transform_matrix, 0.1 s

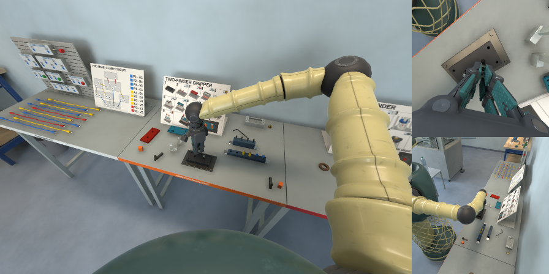R 665 -27 78, 0 -1 -100, 96 29 0, 8. Base. Head -6 45. Camera 131 -9 705, 70 -7 -71, -11 -99 0
matrix: -0.294 0.956 0.001 0.665 0.956 0.294 -0.013 -0.027 -0.013 -0.003 -1.000 0.078; gripper: 0.008
base: 0.000 0.000 0.000
head: -0.105 0.790

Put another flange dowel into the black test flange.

matrix: -0.294 0.956 0.002 0.664 0.956 0.294 -0.019 -0.024 -0.019 -0.003 -1.000 0.073; gripper: 0.000
